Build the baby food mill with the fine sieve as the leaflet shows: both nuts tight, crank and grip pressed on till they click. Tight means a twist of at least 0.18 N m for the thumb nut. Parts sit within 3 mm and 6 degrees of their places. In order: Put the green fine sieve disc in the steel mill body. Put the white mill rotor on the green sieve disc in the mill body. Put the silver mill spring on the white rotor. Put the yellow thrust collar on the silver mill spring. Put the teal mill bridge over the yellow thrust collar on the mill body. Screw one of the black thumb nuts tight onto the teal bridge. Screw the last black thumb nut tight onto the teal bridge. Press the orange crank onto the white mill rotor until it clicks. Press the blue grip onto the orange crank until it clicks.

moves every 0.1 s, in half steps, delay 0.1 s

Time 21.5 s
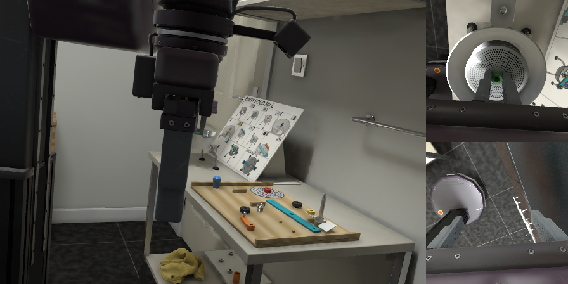C510 R495527344500600500503500400110e441409325 L495558615500600499591501542017e449445574

L498532498
L497526497502500500500
L498514498
L500504498
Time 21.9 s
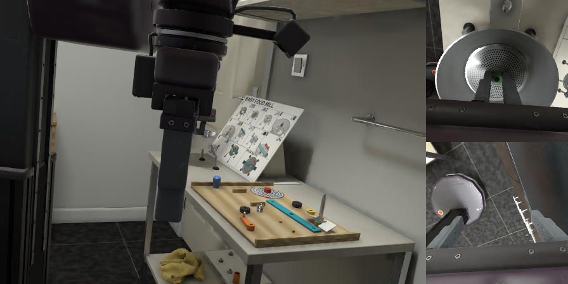C510 R495527344500600500503500400110e441409325 L494566615500600500591500542017e452448574

hold
hold
L498498498500500500514
L498498498500500500506
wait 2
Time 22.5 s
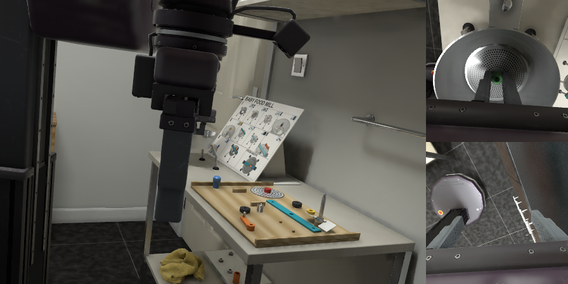C510 R495527344500600500503500400110e441409325 L494566615500600500591500542017e453449574

hold
hold
L500484498
L500458498500500498500
L501432496
